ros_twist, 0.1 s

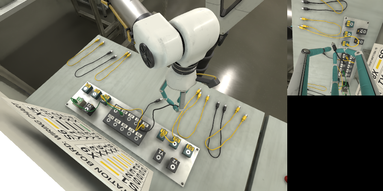R 538 -44 210, 3 9 -100, 90 -44 -1, 14, tips 0 -22 200, 8 6 200, -7 4 199. Base. Camera 772 -46 688, -40 -22 -89, -45 89 -2

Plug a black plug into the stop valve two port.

twist: {linear: {x: 0.145, y: 0.069, z: 0.061}, angular: {x: -0.30, y: -0.52, z: 0.13}}
gripper: {position: 0.000}
thumb: {thumb_x: 0.000, thumb_y: 0.000, thumb_z: 0.000}
index: {index_x: 0.000, index_y: 0.000, index_z: 0.000}
middle: {middle_x: 0.000, middle_y: 0.000, middle_z: 0.000}
cmd_vel: {linear: {x: 0.000, y: 0.000}, angular: {z: 0.00}}
